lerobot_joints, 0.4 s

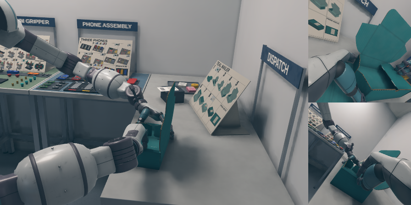R joints 48 45 -39 96 116 -47 -74, 683 -112 933, 22 56 -80, 15 79 60, 2, tips 21 53 151, 30 75 155, 6 75 156. L joints 56 49 -57 89 114 -28 8, 722 121 880, -15 -85 -50, -99 16 2, 119, tips 12 17 149, 33 -155 141, 6 -156 149. Torso joints 515. Base. Camera 706 -994 1447, 2 93 -36, 100 -1 4
{"right_j1.pos": 48.0, "right_j2.pos": 45.0, "right_j3.pos": -38.7, "right_j4.pos": 95.6, "right_j5.pos": 116.4, "right_j6.pos": -47.5, "right_j7.pos": -74.0, "right_grip.pos": 1, "right_thumb_x.pos": 20.8, "right_thumb_y.pos": 52.8, "right_thumb_z.pos": 150.6, "right_index_x.pos": 29.5, "right_index_y.pos": 74.6, "right_index_z.pos": 155.0, "right_middle_x.pos": 5.8, "right_middle_y.pos": 75.0, "right_middle_z.pos": 155.8, "left_j1.pos": 55.6, "left_j2.pos": 48.6, "left_j3.pos": -57.0, "left_j4.pos": 89.0, "left_j5.pos": 114.0, "left_j6.pos": -28.1, "left_j7.pos": 8.4, "left_grip.pos": 100, "left_thumb_x.pos": 11.5, "left_thumb_y.pos": 17.1, "left_thumb_z.pos": 149.3, "left_index_x.pos": 33.0, "left_index_y.pos": -154.5, "left_index_z.pos": 141.1, "left_middle_x.pos": 5.9, "left_middle_y.pos": -156.3, "left_middle_z.pos": 149.0, "t1.pos": 515.2, "forward.pos": 0.0, "left.pos": 0.0, "turn_left.pos": 0.0}

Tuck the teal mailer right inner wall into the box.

{"right_j1.pos": 48.3, "right_j2.pos": 44.7, "right_j3.pos": -39.8, "right_j4.pos": 94.8, "right_j5.pos": 114.9, "right_j6.pos": -47.4, "right_j7.pos": -73.6, "right_grip.pos": 0, "right_thumb_x.pos": 21.6, "right_thumb_y.pos": 49.4, "right_thumb_z.pos": 151.9, "right_index_x.pos": 29.4, "right_index_y.pos": 69.1, "right_index_z.pos": 153.4, "right_middle_x.pos": 6.0, "right_middle_y.pos": 70.2, "right_middle_z.pos": 154.0, "left_j1.pos": 55.8, "left_j2.pos": 48.5, "left_j3.pos": -56.9, "left_j4.pos": 88.9, "left_j5.pos": 114.0, "left_j6.pos": -28.3, "left_j7.pos": 8.2, "left_grip.pos": 100, "left_thumb_x.pos": 11.7, "left_thumb_y.pos": 13.1, "left_thumb_z.pos": 150.7, "left_index_x.pos": 33.1, "left_index_y.pos": -151.1, "left_index_z.pos": 143.5, "left_middle_x.pos": 6.0, "left_middle_y.pos": -156.9, "left_middle_z.pos": 148.2, "t1.pos": 514.3, "forward.pos": 0.1, "left.pos": 0.0, "turn_left.pos": 0.0}
